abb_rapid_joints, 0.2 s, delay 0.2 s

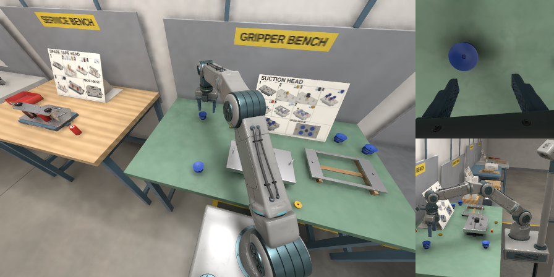R joints -28 49 5 52 -4 80 33, 630 337 99, -1 0 -100, 0 -100 0, 72. Torso joints 400. Base. Head 14 49. Camera -1 170 589, 64 16 -75, 25 -97 0
MoveAbsJ [-28.3,49.3,5.1,51.6,-4.0,79.7,32.6], vmax, fine, tool0;
g_MoveTo 72.1;
Set_torso [400.5];
Set_base [0.0,0.0,0.0];
Set_head [14.4,48.8];

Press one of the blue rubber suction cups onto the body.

MoveAbsJ [-30.3,60.8,4.8,34.7,-4.3,84.6,33.2], vmax, fine, tool0;
Set_head [14.3,48.8];
